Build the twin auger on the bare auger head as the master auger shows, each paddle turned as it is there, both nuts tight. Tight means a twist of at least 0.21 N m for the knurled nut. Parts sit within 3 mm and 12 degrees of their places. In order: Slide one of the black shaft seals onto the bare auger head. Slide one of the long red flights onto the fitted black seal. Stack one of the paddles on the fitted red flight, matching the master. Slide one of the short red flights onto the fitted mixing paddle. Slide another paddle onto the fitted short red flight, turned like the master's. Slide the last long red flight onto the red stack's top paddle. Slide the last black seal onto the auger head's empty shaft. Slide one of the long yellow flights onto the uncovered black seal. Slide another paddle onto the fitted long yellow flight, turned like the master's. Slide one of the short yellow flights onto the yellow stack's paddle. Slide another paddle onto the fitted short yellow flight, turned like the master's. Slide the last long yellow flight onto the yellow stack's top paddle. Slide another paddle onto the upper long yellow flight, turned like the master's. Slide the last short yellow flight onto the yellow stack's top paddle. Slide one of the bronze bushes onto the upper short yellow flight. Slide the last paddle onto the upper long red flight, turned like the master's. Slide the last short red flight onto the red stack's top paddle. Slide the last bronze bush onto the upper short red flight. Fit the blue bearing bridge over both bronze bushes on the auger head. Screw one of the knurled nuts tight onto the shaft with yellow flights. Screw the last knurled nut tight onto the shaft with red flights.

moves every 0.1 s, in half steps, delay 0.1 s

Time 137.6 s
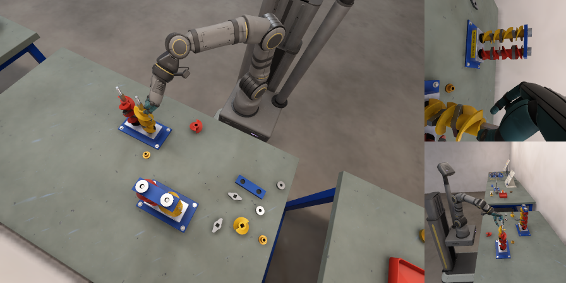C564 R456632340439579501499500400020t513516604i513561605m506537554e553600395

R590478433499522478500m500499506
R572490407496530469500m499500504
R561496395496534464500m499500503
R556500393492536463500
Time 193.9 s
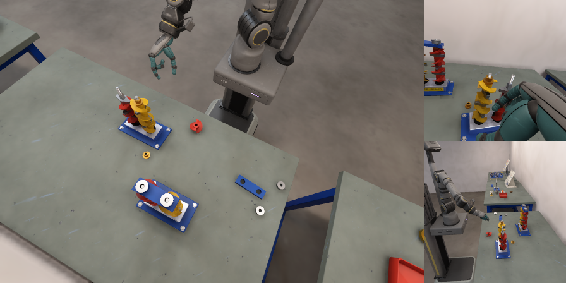C564 R469623364520586454408500460026t512512604i513566605m506537562e547547420

R499560444500560500500
R510558461503554499500
R519556471502548501500
R536562477502552501500
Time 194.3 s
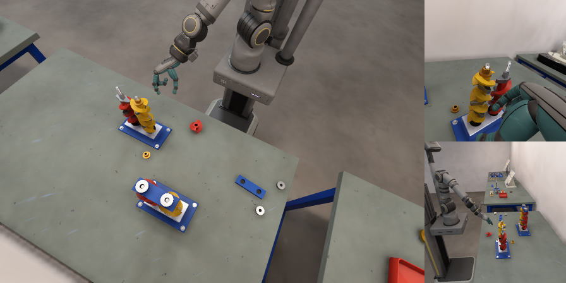C564 R469634355503586450400501496026t512512604i513566605m506537562e546547418

R552568478499558502500
R572574490500562500500
R584576498500562500500
R592574505502558501500e478514431
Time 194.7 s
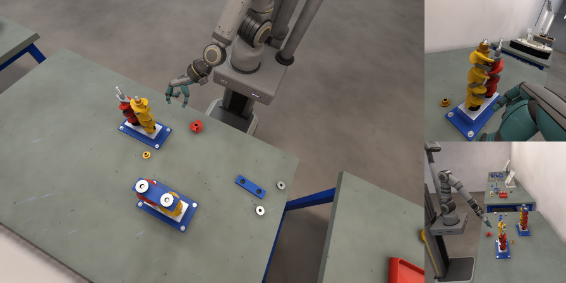C564 R478646352485586452405501530026t512512604i513566605m506537562e542548413

R595572509502556501500
R592572510502552501500
R583572511500548500500
R561568509500536500500
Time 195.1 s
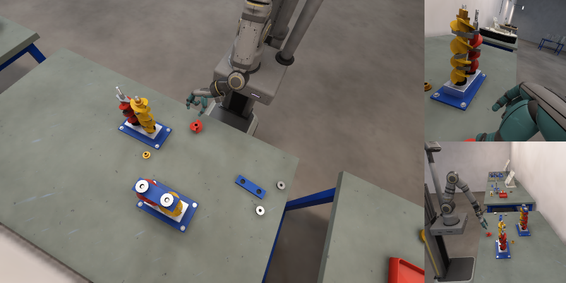C564 R495659354470586460420500560026t512512604i513566605m506537562e538551399

R537558505501522498500
R515538501501510498500
hold
hold
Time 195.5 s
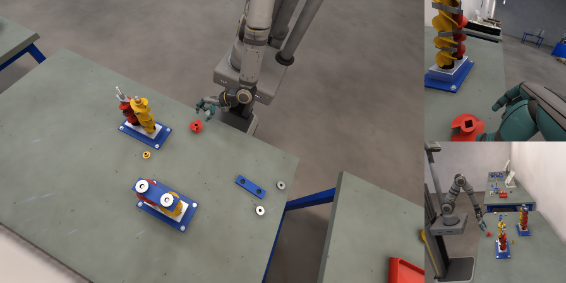C564 R501668355465586464429500571026t512512604i513566605m506537562e535557387

hold
hold
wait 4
R485510488
R472520477
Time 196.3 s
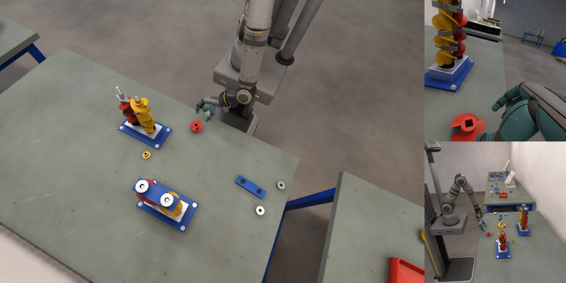C564 R501668355465587464429500570026t512512604i513566605m506537562e535557386

R467534469
R470538472
R481538482
R490534492
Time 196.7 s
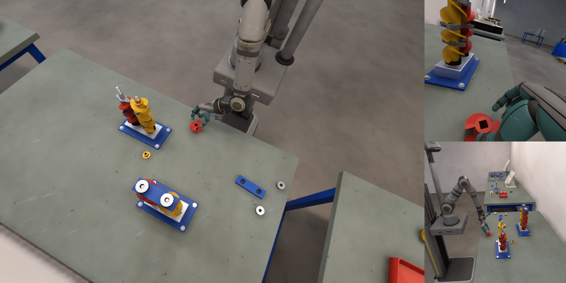C564 R496674350465587464429500571026t512512604i513566605m506537562e532562381

R497522497
hold
R500502500
hold
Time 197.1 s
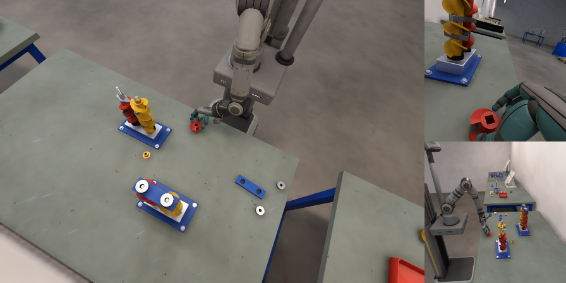C564 R495678350465587464429500571026t512512604i513566605m506537562e530565377

hold
Rt500503500i500498500
Rt500506500i500495500
hold
Rt500504500i500496500
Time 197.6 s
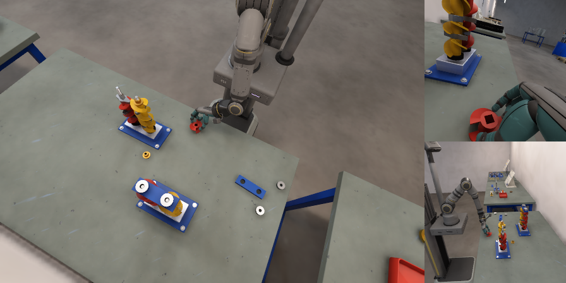C564 R495678350465587464429500570023t513515604i513564605m506537562e530565377

Rt500503500i500496500
Rt500503500i500496500
Rt500503500i500496500
Rt500503500i500496500
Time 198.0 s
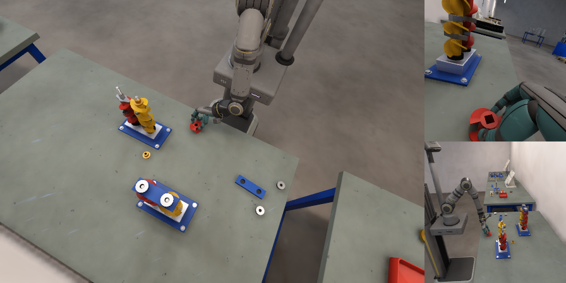C564 R495678350465587464429500570016t513519604i513559605m506537562e530565377

Rt500501500i500501500
Rt500503499i500497499
Rt501508498i501492498m500500498
Rt501511497i502488497m500500497
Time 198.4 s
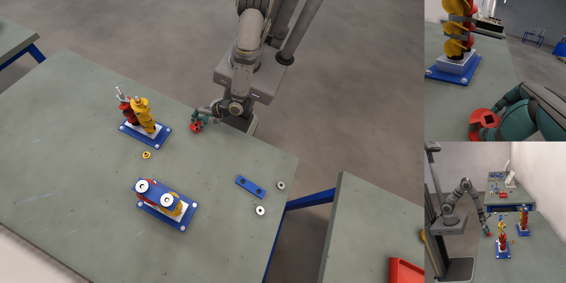C564 R495678350465587464429500570013t513521604i513557605m506537562e530565377

R498496499
R496474501t500511498i501489497m500500497
R487450502500496500500
R460428505500484500500m500500497
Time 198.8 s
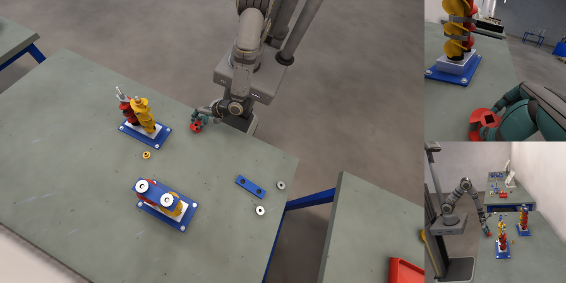C564 R495675350465587464429500570012t513522604i513556605m506537558e531563380

R432420507500470500500t501509498i501491498
R403420510500458500500t501505499i501495499m500500497
R391424514500452500500t501504499i501496499
R387424519500450500500
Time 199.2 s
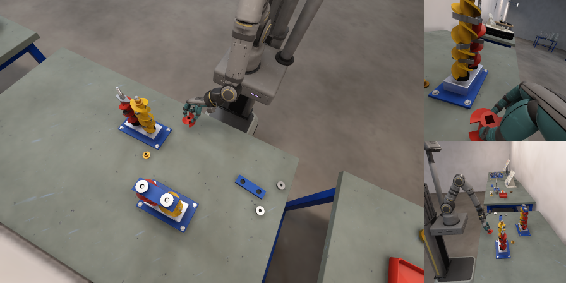C564 R483662351472587458417501556012t513522604i513557605m506537555e532553395

R389422524499450502500t500505499i501494499
R397414533499450502500t500507499i501493499
R407412539499454502500t500508498i501492498
R433426538502464501500t500509498i501491498m500501499
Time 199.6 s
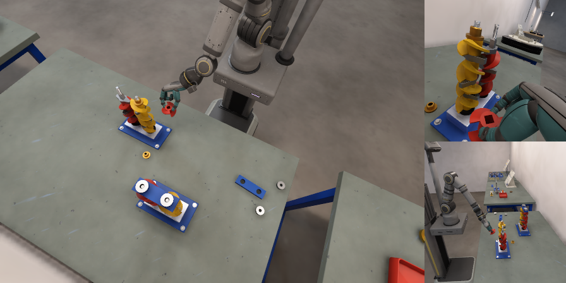C564 R467650354484586452405500532013t513521604i513556605m506537554e534550405

R461448531502478501500t500510498i501490498
R479462522500486500500
R485468518498490499500
R484470520500490500500
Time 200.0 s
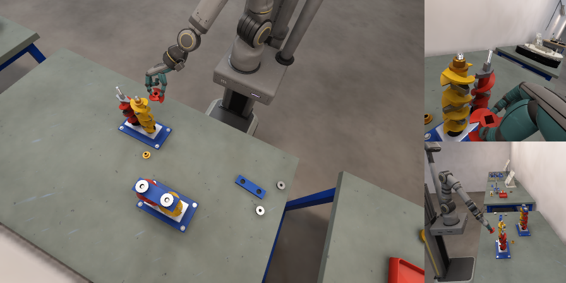C564 R458639360493587451401500515013t513522604i513556605m506538553e537548413

R484470520500490500500
R483468517500488500500
R474450518497482501500
R458422521497472501500
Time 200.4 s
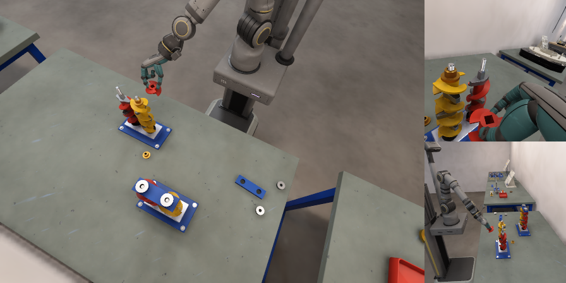C564 R455633364497587451400500507013t513522604i513556606m506538553e540548416

R439404504497462501500
R422406474500460500500
R414422437503460499500e422518463
R413438416502462501500
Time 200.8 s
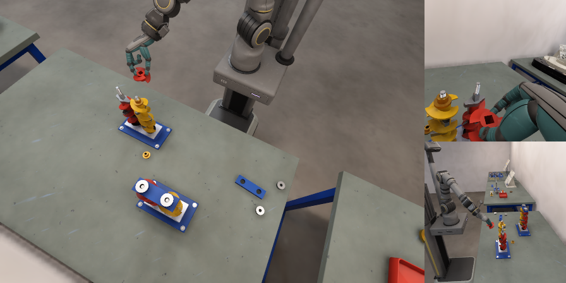C564 R447619364506586450401500488012t512522604i513556606m506538553e537548416

R427466420500470500500t501511497i501489497
R448496439497480501500t501512497i501488497
R470512464497490501500
R487510483497496501500i502488496
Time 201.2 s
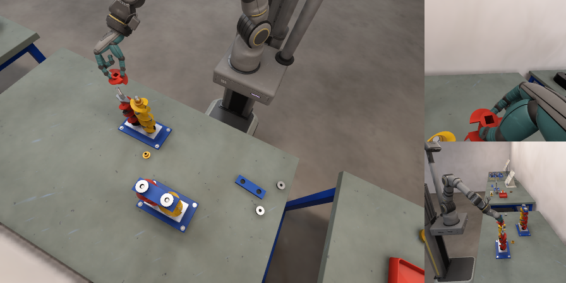C564 R433612351516587453405500469012t513522604i512556605m506538553e522553408

hold
hold
hold
hold
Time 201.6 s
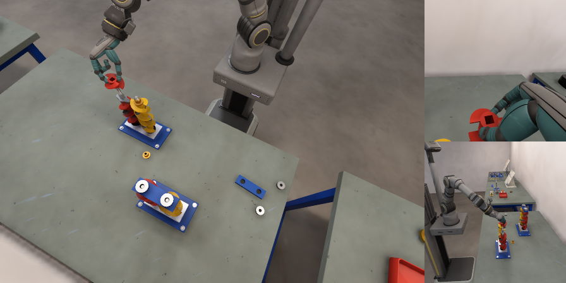C564 R432613349516587453405500467012t513522604i512556605m506538553e520554407

hold
hold
R503500499
hold
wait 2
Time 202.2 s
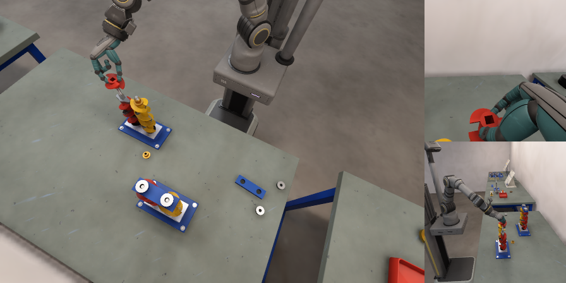C564 R432613349516587453405500467012t513522604i512556605m506538553e520554408

R498502499500498500500
R498504499500490500500
R498510499500482500500
R498520499500484500500
R499530497500490500500
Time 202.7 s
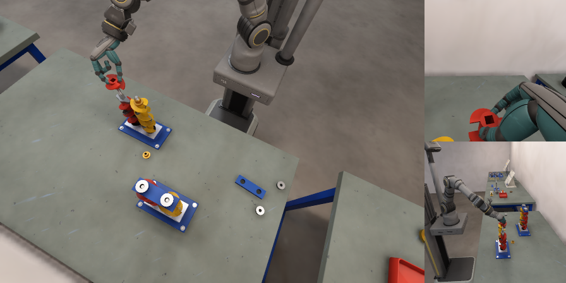C564 R432614349518587453407500463012t513522604i512556605m506538553e519555408

R501540498
R500542500
R500544500
R500544500
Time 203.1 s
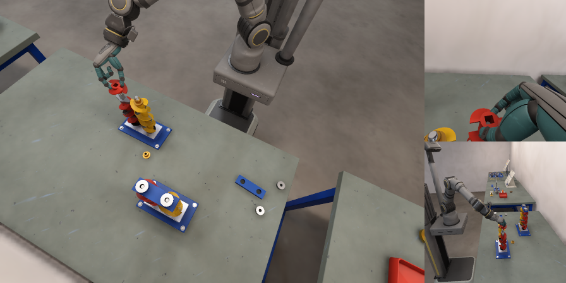C564 R432621349520587454409500459012t513522604i512556605m506538553e515557407

R500542500
R500538500
R501524498
hold
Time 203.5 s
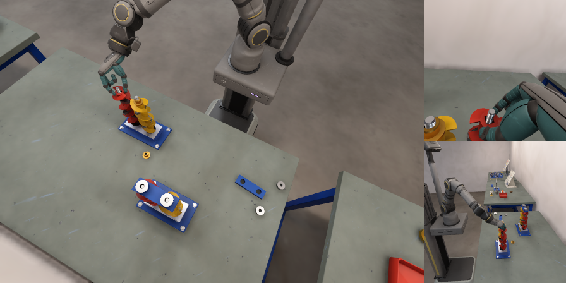C564 R432628349520587454409500459012t513522604i512556605m506538553e514558407

R498502499
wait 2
Rt500509498i501491498
Rt500503499i501497499
Rt500499500i500501500
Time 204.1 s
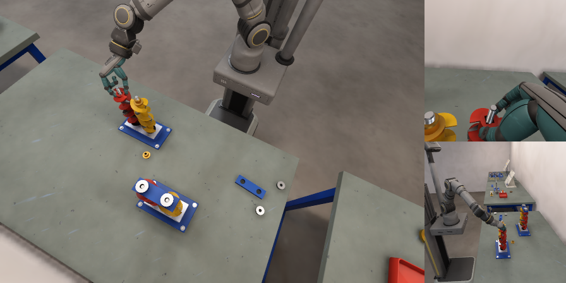C564 R432629349520587454409500459013t513521604i512556605m506538553e513558407

R499498502t500499500i500501500
R496482511t500498500i500502500
R488462528t500498500i500502500
R478446556500502500500t500495500i500505500m500500501
R477440577502506501500t500495500i500506500m500499504
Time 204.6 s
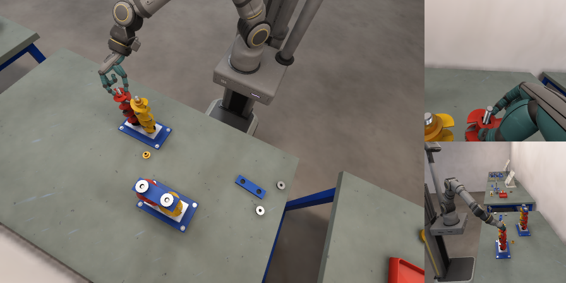C564 R431626351520587454409500459016t513519604i513558605m506538553e514557408

R508432556506518502500m500498506
R550426514512528502500m499499506
R584428462516536504500m499500505
R590440426520538503500
